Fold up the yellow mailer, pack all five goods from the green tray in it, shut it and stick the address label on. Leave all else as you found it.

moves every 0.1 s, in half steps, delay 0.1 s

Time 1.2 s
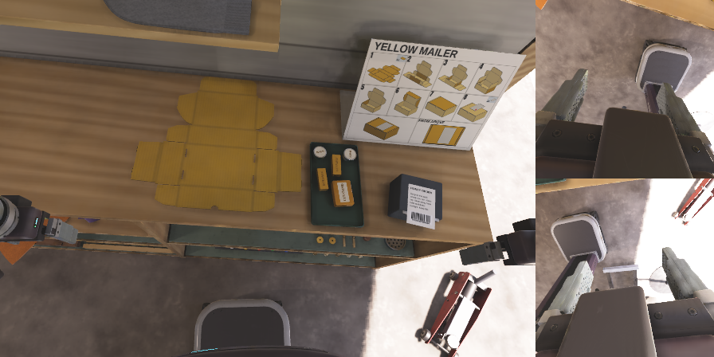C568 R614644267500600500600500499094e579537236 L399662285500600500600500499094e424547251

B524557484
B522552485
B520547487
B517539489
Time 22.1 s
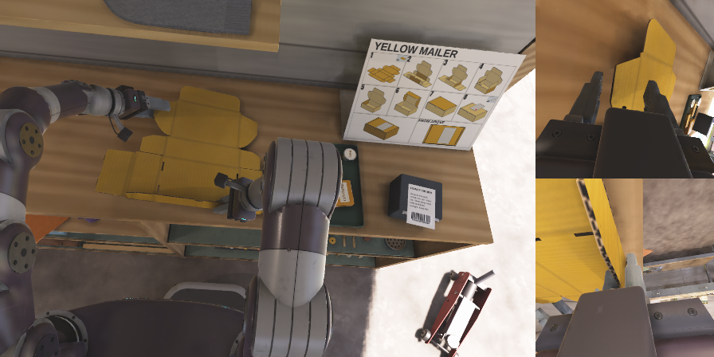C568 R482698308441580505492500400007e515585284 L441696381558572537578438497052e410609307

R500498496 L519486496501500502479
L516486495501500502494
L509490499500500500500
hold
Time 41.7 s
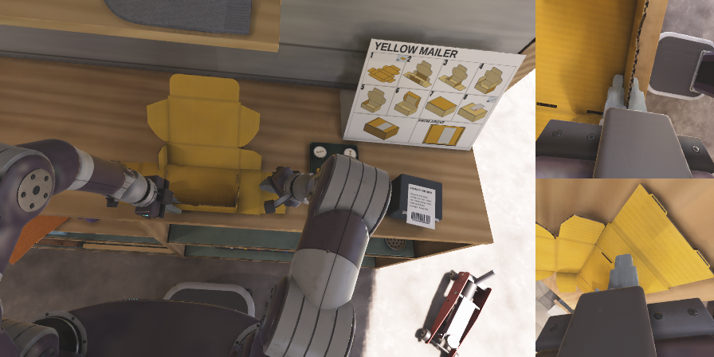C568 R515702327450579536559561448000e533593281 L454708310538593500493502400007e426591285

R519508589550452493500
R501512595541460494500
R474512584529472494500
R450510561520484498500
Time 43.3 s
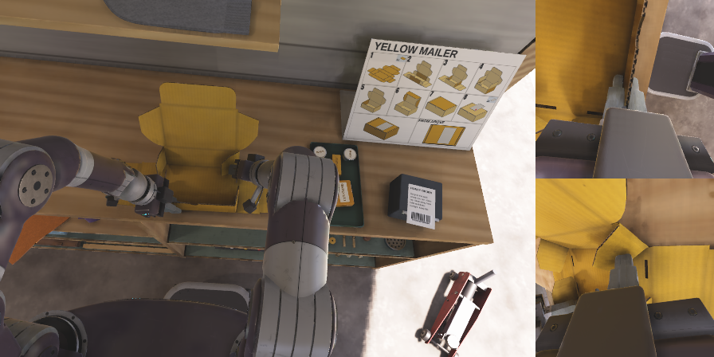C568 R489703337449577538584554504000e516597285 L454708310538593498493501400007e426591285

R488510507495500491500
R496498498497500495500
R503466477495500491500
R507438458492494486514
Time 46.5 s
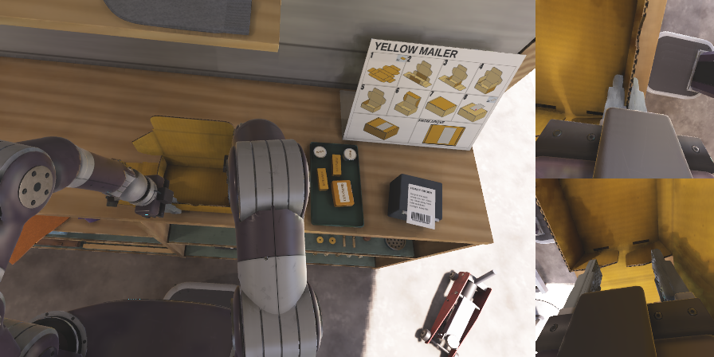C568 R496695325490599501507499600067e505583283 L454708310538593498493501400007e427591285

hold
R500516488
hold
R500516488 L499498498498498501519
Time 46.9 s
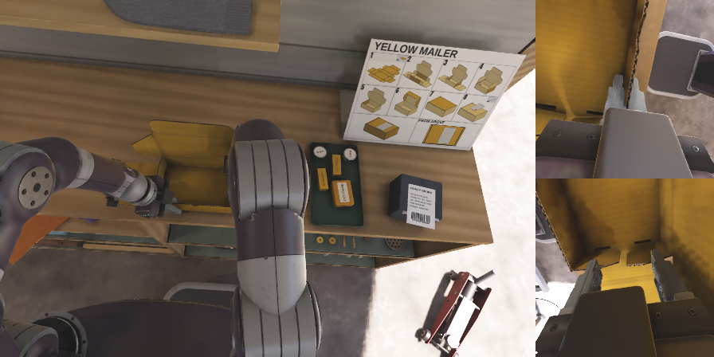C568 R496695325490599501507500600067e505583283 L454708310538593498493501400007e427591285

hold
L499490498498500501504
R501516490496500500500 L494454501
L484422505500498500505
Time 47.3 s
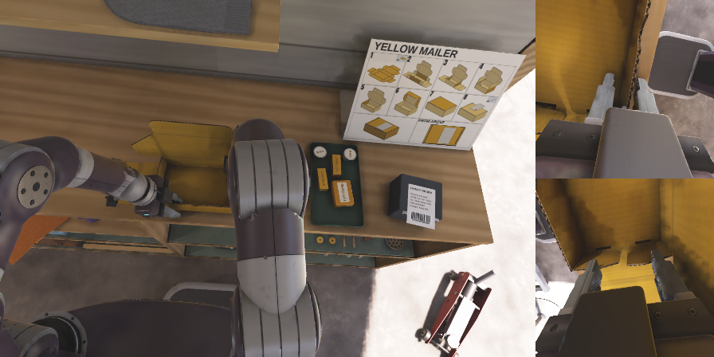C568 R496695325489599500507501600068e505583283 L454707310537593498493500400029e427590285

L478418511495478503500
L476434519491456508506
L477460523487436513500
L476482526484422517505
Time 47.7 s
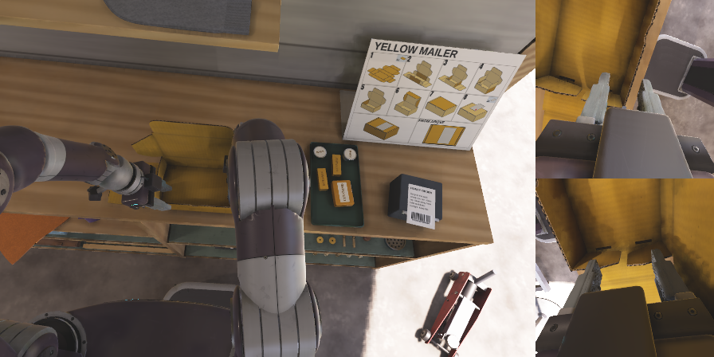C568 R496695325489599500506501600068e505583283 L450691313535594501510498401040e423577279

L479490527483416518500
L479492527483414518505
L480496529484414519500
L482504532485412518500
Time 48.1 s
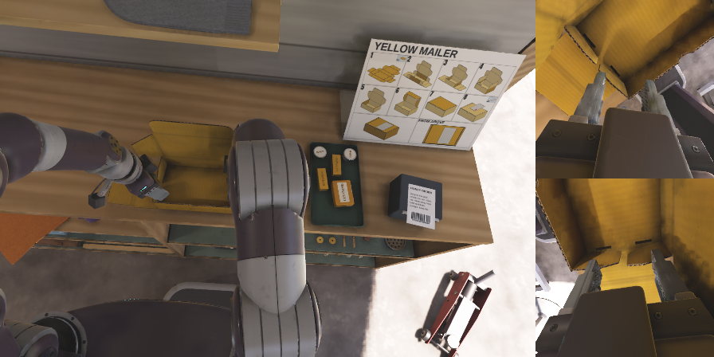C568 R496695325489599500506501600068e505583283 L445689319519598506567491426050e425573280

L487516533485414518500
L489528532485420518500
L495546522491446512500
L501562509498476504485
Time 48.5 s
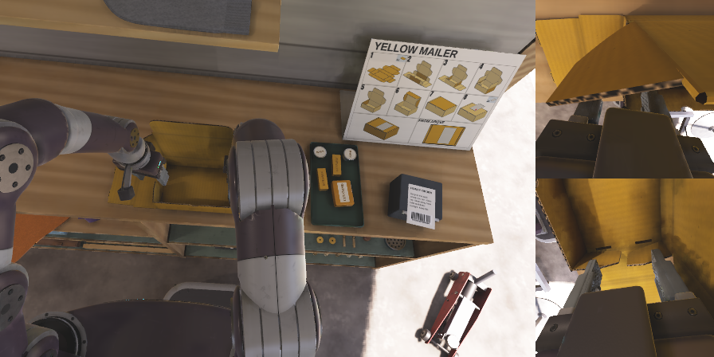C568 R496695325489599500506501600068e505583283 L441692327502600501598498482050e430578287

L504568502500492500500
L504566500500498500466
L503542498
L502512499502500499485
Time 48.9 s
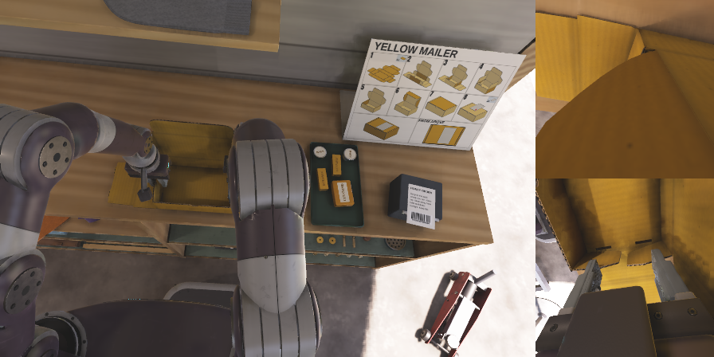C568 R496695325489599500506501600068e505583283 L442707328500600499600500493015e432589295

L501500497
hold
hold
R502510487496502500495
R507470481495510503500
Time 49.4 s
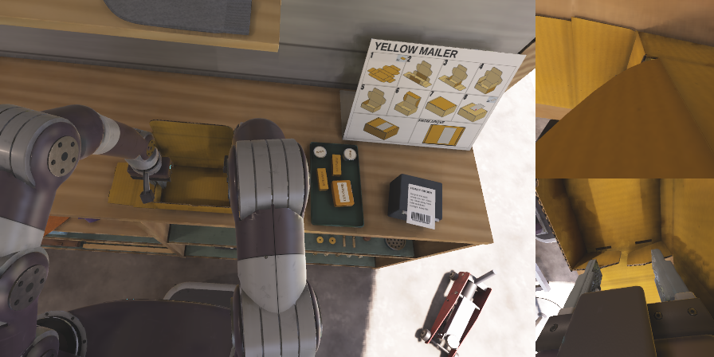C568 R496695325489599499506501600068e505583283 L442708328500600500600500493006e433590296

R518430472494522509478
R535426477491542517500
R551450481485560525482
R561466484485568530500
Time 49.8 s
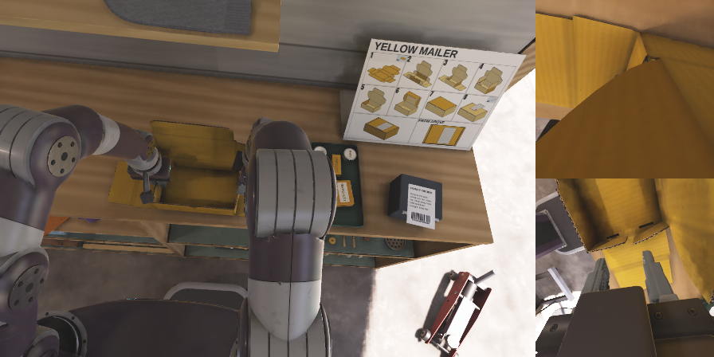C568 R501683320480598498529508595032e510575276 L442708328500600500600500493006e433590296

R566472486485570530486
R565478484485570530500 L500494500500500496500
R564484487485570530493 L499490498501500490500
R568496492484570528500 L498486497501500486500
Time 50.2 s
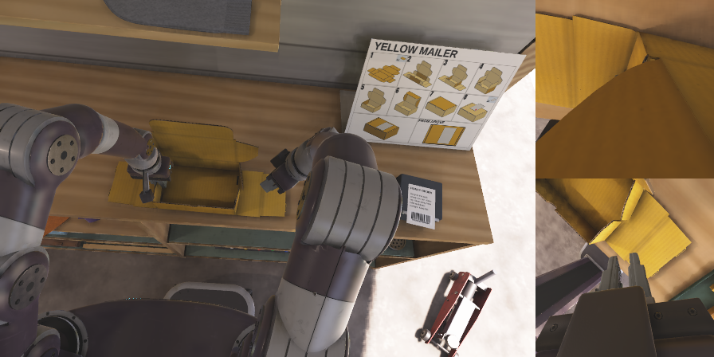C568 R516678317457590506569529566005e523573271 L442708329502600500600498493006e432590296

R572510496484568528495 L496484498500500484500
R575524501486568527500 L497484499499500482500
R573538505488566523500 L497486499499500482500
R541568506493548519500 L495488499498500485500
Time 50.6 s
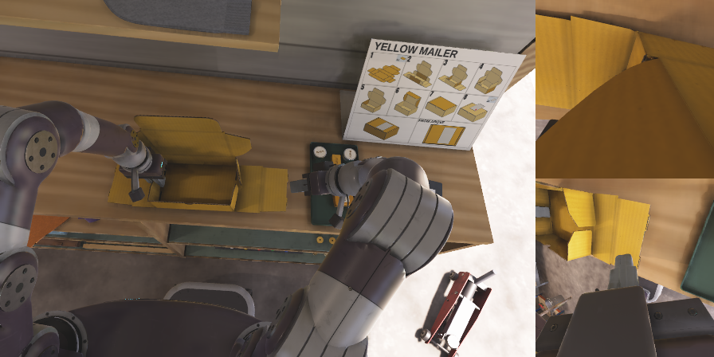C568 R532681316446581523584551519000e538578269 L442705328514599499599486493007e427588295

R503586505496526512500 L495490499500500488500
R491560501498510504500 L496494500500500493500
R495520499500502500500
hold
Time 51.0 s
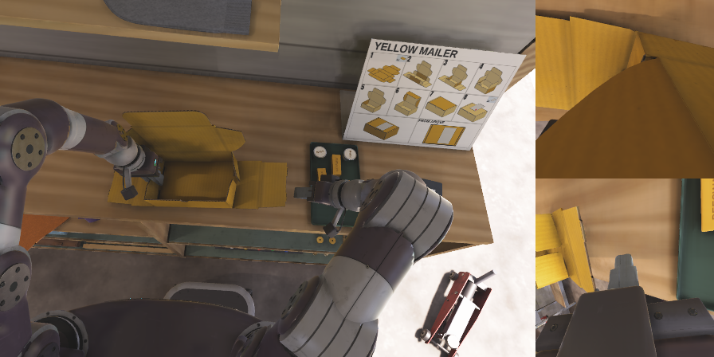C568 R535695317443577530581559503000e547590273 L441703329521598498597479493007e424587295

hold
hold
hold
R497498499
R495496499 L497498499
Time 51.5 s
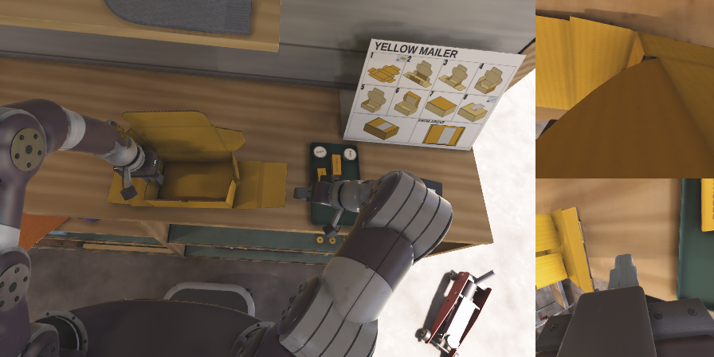C568 R535695317444577530581558503000e547590273 L441703329521598498597479493006e423587295

hold
hold
hold
R477502497498500501500e496498512 Le497502499
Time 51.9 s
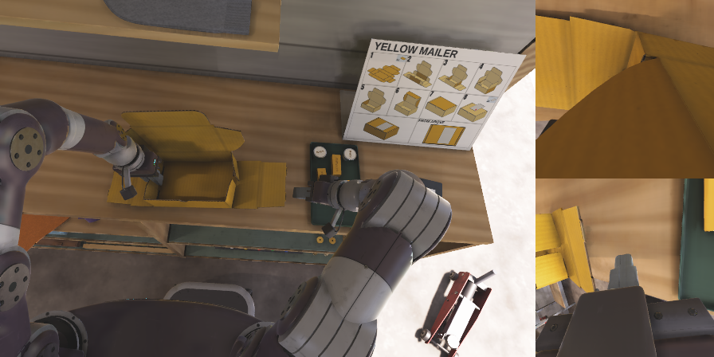C568 R534695317444577530581558503000e547590273 L441703329521598498597479493006e423587295

R456506496498498504500
R447506494496498505500
R451504492496498505500 L499500498
R464502494497498502500 L501506497501500506500
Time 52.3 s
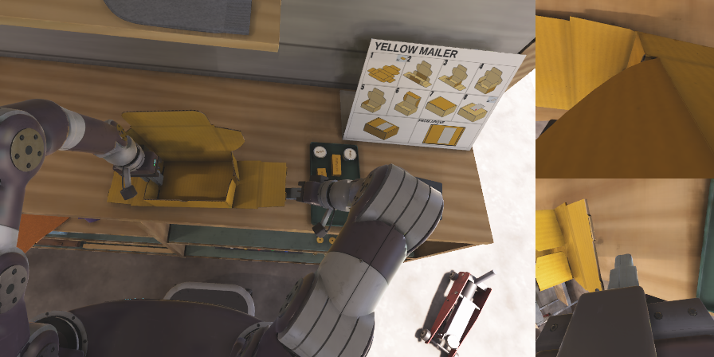C568 R525696317441576527580560502000e543589276 L441703329521598498597479493006e423587295

R478498499496498500500 L503512498502500515500
R479498501495498499500 L503514498501500521500
R472498503493498497514 L503514498502498522500
R461490505489498493507 L501514497501500525500
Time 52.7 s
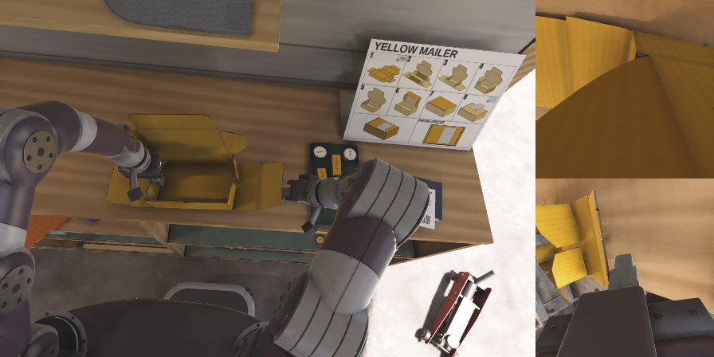C568 R521697317441577524580560501000e540589278 L441706329512599499599488492007e427588295

R454480505486498488523 L499512498502500527500
R447470504485496483500 L497506499504500521500
R440462506481496481540 L496504498502500515500
R438462505482496483522
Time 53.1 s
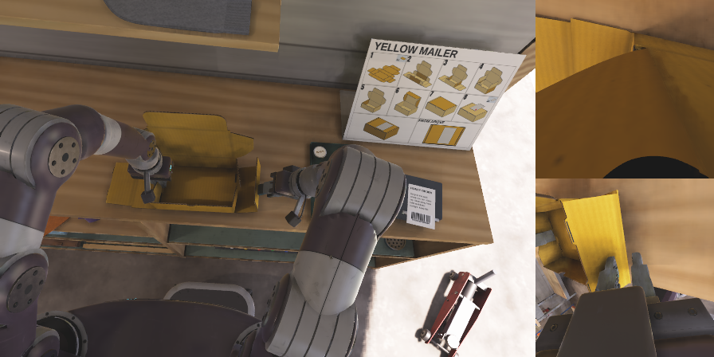C568 R511693318448584515585553497025e530583279 L442708329498600501600503493008e433590295

R438470502485496486506 L496504498
R442490500489498490500 L498504497498502501500
R446512500497500490500 L498504497498502497500
R460528499498500485500 L501504497499500494500
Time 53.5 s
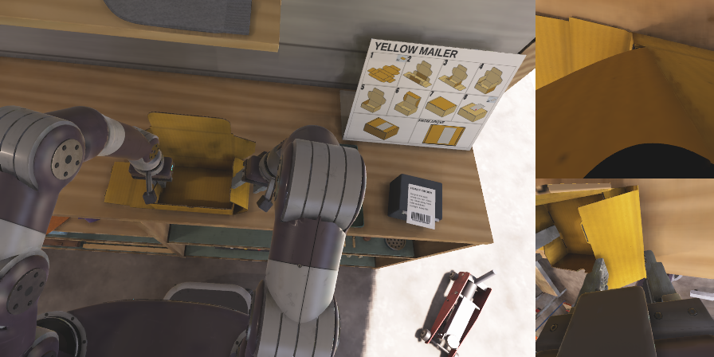C568 R498688319458591503590542493050e517578280 L442708329496600502600504493007e434590295

R473536498498500478494 L501504497499500494500
R489538497498500466500 L499504498498500497500
R498540497497498457500
R499552498497498460500 L498504497499500498500
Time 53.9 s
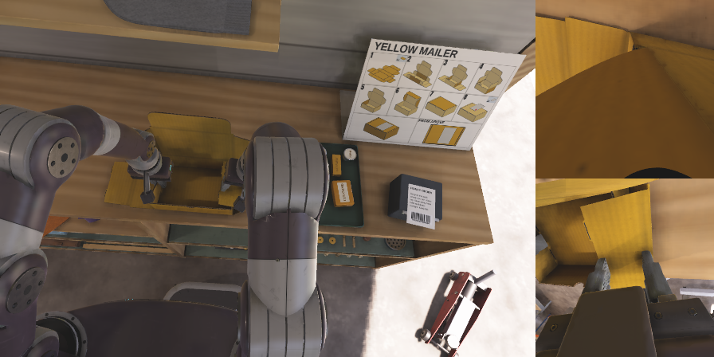C568 R493694320476597502597524492045e508579282 L442708329500600501600500493006e433590295

R501568497497498469500
R502502503500500500500 L501500502500500500500
R502500503499500498503 L502500503
R502502503502500499500
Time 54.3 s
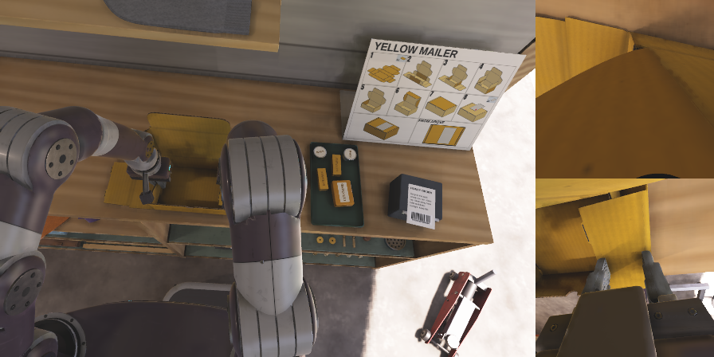C568 R493694320489599501599511492044e503579282 L442708329500600501600500493006e432590295

hold
R501502497500500500497
R502502496499500494508
R510502494499500482500
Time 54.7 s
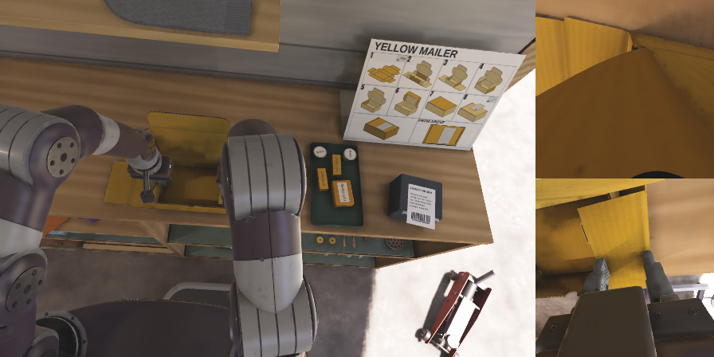C568 R493694321489599501599511492045e503579282 L442708329500600501600500493006e433590295

R516502495499500479517
R520504495499500491500
R517508494499500503503
R516512495500500512500
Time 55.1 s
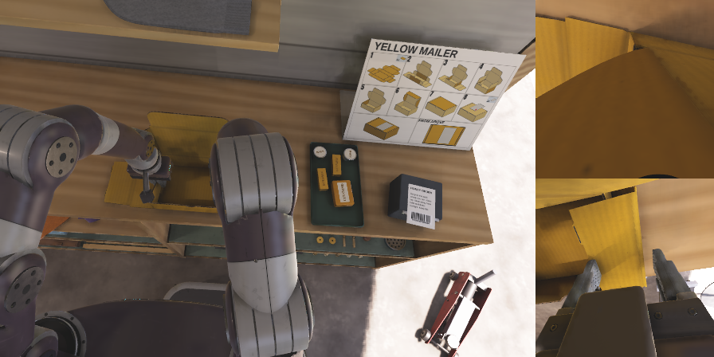C568 R495694320498600501600502492070e501578282 L442708329500600501600500493006e433590295

R510512494500500519497
R504514495500500523500
R498514497502500522489
R491512496501500518500
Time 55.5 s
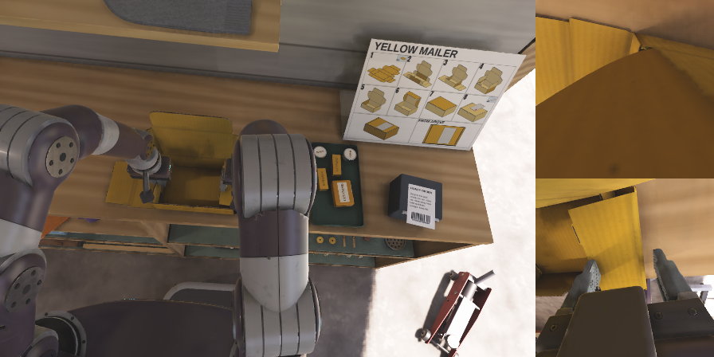C568 R496695320483598501598517492072e507579282 L442708329500600501600500493006e432590295

R485510498501500513488
R476506498499500510500
R475504501499500505495
R479502501500500500500
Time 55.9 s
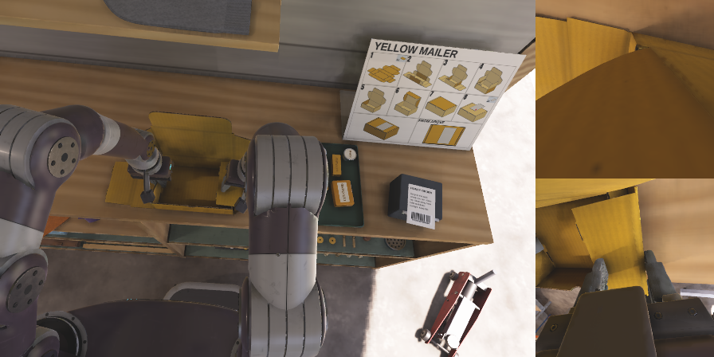C568 R492696320471596502595529492050e509581283 L442708329500600501600500493006e433590295

R486502499
R492500498
hold
hold
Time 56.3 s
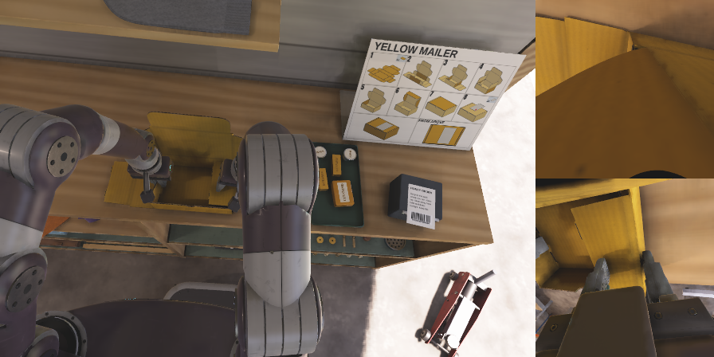C568 R489696321471596502595529492046e507582284 L442708329500600501600500493006e433590295

R506512494498500480503
R509524492498500462496
R507532496500500461500
R508542498498500466500
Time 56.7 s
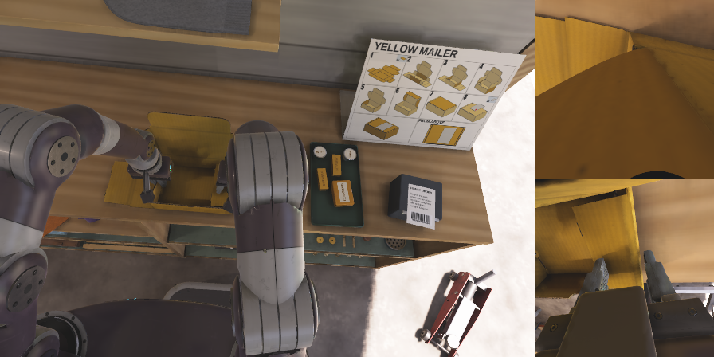C568 R490699320484599501598516492045e503582284 L442708329500600501600500493006e433590295

R508544498499500475500
R506540499500500481500
R505524497
R503506498501500497489
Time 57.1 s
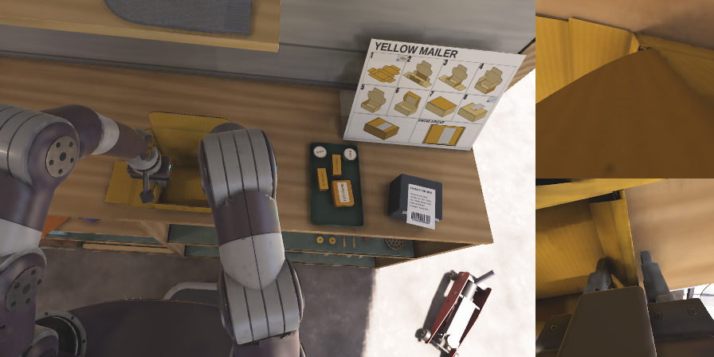C568 R492709320505600499600495491042e495589289 L442708329500600501600500493006e433590295

R505500497
R508500498501500497460
hold
R503504498500500496490
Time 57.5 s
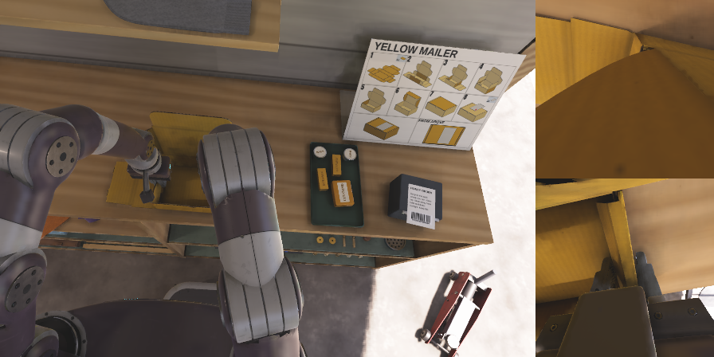C568 R492708320504600500600496491025e496589289 L442708329500600501600500493007e432590295

R501506497501498497497
R501508497
R501510497
R501512497
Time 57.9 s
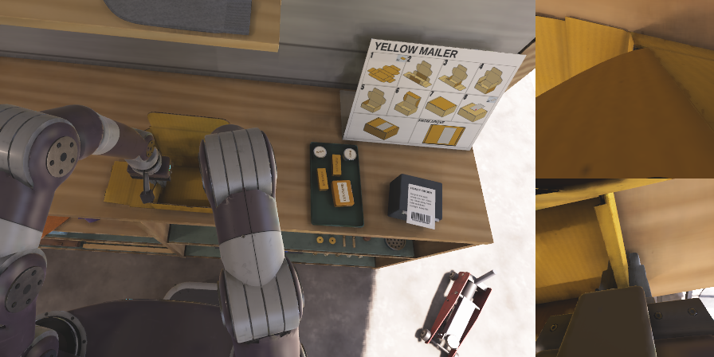C568 R493709320504600500600496492014e496589289 L442708329500600501600500493006e433590295

R501514497498500497495
R501516497
hold
hold
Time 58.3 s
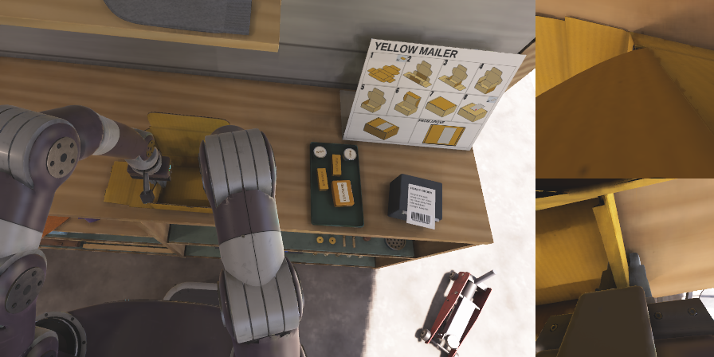C568 R493710320504600500600496491015e496590290 L442708329500600501600500493006e433590295

hold
R500504496498500501500
R499498494500502507490 L500500500500500500524
R500496493
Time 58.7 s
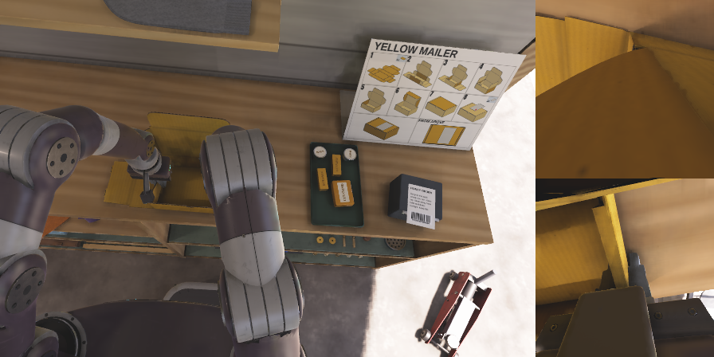C568 R492710320502600500600498491014e497590290 L442708329500600501600500493006e433590295

hold
hold
L500490496
L500452493
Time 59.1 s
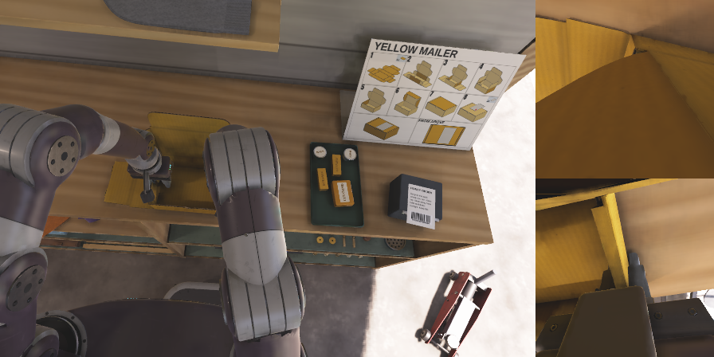C568 R492710319500600500600500490013e497589289 L442708329500600501600500493030e433590295

L498410489500500500497
L486396485501500495507
L472404484503500489490
L447430485505502478500
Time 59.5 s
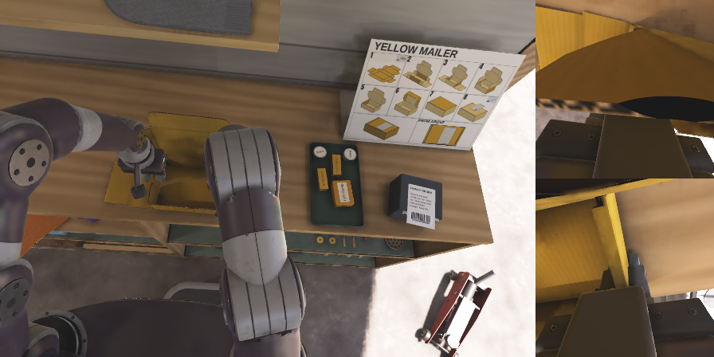C568 R493710319500600500600500491013e497589289 L441692328502600502600498493027e429578287

L420452488510502466492
R497500499500500504500 L404464488511500461500
R497500499501500509500 L402472489514500461496
R502498499502500515500 L404486492516502460500
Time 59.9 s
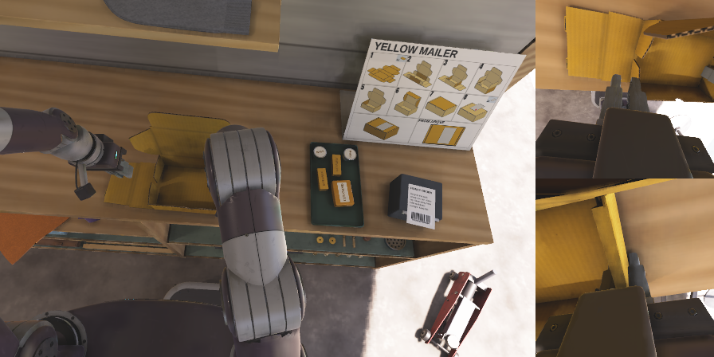C568 R492710319498600500600502491013e498589289 L422679325529595510596472491006e407569277

R503498498501500518500 L408504499515502463494
R502498499501500518500 L411526507514502468500
R500498500501500518500 L420544511511502472500
R500498500502500515500 L460570508506500480500
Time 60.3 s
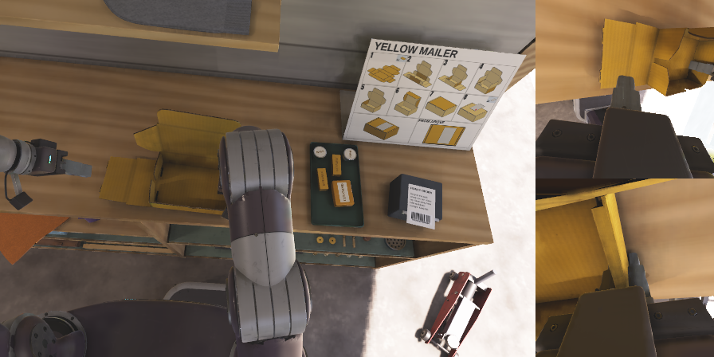C568 R492710319487599501599513491013e503589289 L404681326551584518586450487000e391576279

R503498498500500512500 L501584502504500491500
R503498498500500507500 L514558496502500496500
R503498498 L510520497
hold
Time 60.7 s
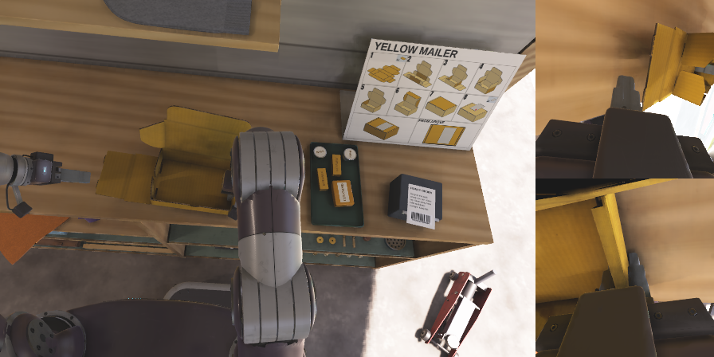C568 R492710319479598502597521491013e506590289 L399695327561577520579441484000e382590286

hold
hold
hold
R503498498 L503498498
R505498497 L506496499
